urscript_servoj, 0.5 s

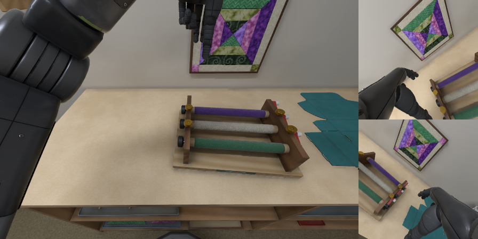R joints 35 105 16 102 106 -93 15, 357 -463 331, -1 0 -100, 100 2 -1, 96, tips 15 -12 123, 23 106 124, 6 106 125, -10 40 66, -21 38 60. L joints 121 -1 -58 72 64 -114 63, 501 -57 364, 0 0 -100, -100 0 0, 96, tips 15 12 123, 23 -106 124, 6 -106 125, -10 -40 66, -21 -39 59. Torso joints 195. Base. Head 0 36. Camera 152 -3 461, 71 0 -70, 0 -100 0
servoj([0.6162, 1.8256, 0.2831, 1.7739, 1.8495, -1.6247, 0.2553]) # right
rq_move(0) # right
set_thumb([0.015, -0.012, 0.123]) # right
set_index([0.023, 0.106, 0.124]) # right
set_middle([0.006, 0.106, 0.125]) # right
set_ring([-0.010, 0.040, 0.066]) # right
set_little([-0.021, 0.038, 0.060]) # right
servoj([2.1057, -0.0135, -1.0179, 1.2564, 1.1199, -1.9909, 1.1002]) # left
rq_move(0) # left
set_thumb([0.015, 0.012, 0.123]) # left
set_index([0.023, -0.106, 0.124]) # left
set_middle([0.006, -0.106, 0.125]) # left
set_ring([-0.010, -0.040, 0.066]) # left
set_little([-0.021, -0.039, 0.059]) # left
set_torso([0.195])
set_base([0.000, 0.000, 0.0000])
set_head([-0.0013, 0.6343])

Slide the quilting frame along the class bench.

servoj([0.8346, 1.7199, 0.0104, 1.7644, 1.9360, -1.6521, -0.0283]) # right
set_middle([0.005, 0.106, 0.125]) # right
set_ring([-0.011, 0.040, 0.067]) # right
set_little([-0.021, 0.039, 0.060]) # right
servoj([2.1087, -0.0141, -1.0168, 1.2548, 1.1204, -1.9921, 1.0994]) # left
set_torso([0.194])
set_base([0.000, 0.000, -0.0001])
